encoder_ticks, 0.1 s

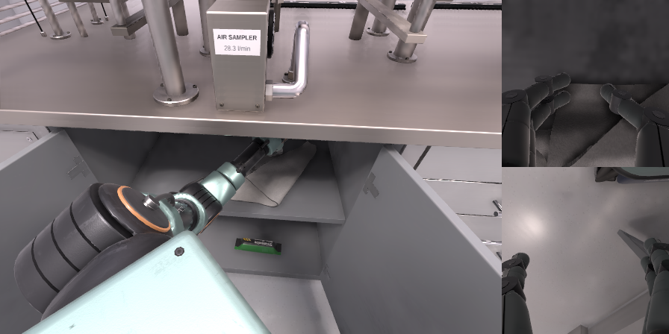R joints -13 0 127 0 -113 -90, 328 -237 348, 0 0 -100, 0 100 0, 126, tips 0 -75 146, 12 74 147, -12 74 147. L joints 26 30 78 0 -87 131, 582 557 427, 23 49 -84, 78 -61 -14, 34, tips 0 26 145, 12 -25 146, -12 -25 146. Torso joints 255. Head 50 44. Camera 105 63 1021, 46 55 -70, 76 -64 0
1897,2048,3489,2047,759,1024,126,0,-75,146,12,74,147,-12,74,147,2343,2385,2936,2049,1057,3535,34,0,26,145,12,-25,146,-12,-25,146,255,2615,2549

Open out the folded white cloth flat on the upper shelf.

1897,2047,3488,2047,758,1023,126,0,-75,146,12,74,147,-12,74,147,2354,2409,2891,2072,1102,3514,36,0,27,145,12,-26,146,-12,-26,146,255,2615,2550
